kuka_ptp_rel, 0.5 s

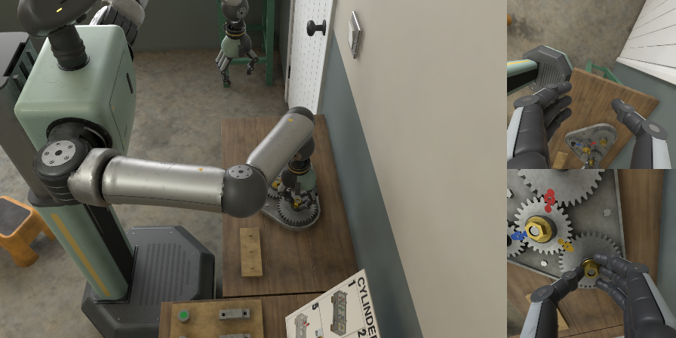R joints 94 17 -105 85 -76 2 166, 568 -71 60, 5 -1 -100, 99 -13 5, 21, tips 0 -19 145, 23 12 145, 0 20 147, -23 12 145. L joints 135 66 -127 129 -84 17 -13, 400 339 192, 0 0 -100, 95 31 0, 60, tips 0 40 145, 23 -38 147, 0 -38 147, -23 -38 147. Torso joints 704. Base. Camera 432 -778 1093, 1 62 -78, 100 -2 -1

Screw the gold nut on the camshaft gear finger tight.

R: PTP_REL {A1 0.01, A2 0.03, A3 0.02, A4 0.07, A5 -0.01, A6 -0.03, A7 0.04}
R: GRIP(35.9)
R: SET_thumb({thumb_x 0.0, thumb_y -5.1, thumb_z -0.5})
R: SET_index({index_x 0.0, index_y 8.2, index_z 0.6})
R: SET_middle({middle_x 0.0, middle_y 3.6, middle_z -1.0})
R: SET_ring({ring_x 0.0, ring_y 8.9, ring_z 1.2})
L: PTP_REL {A1 0.03, A2 0.03, A3 0.01, A4 0.06, A5 -0.02, A6 0.00, A7 0.03}
L: GRIP(58.8)
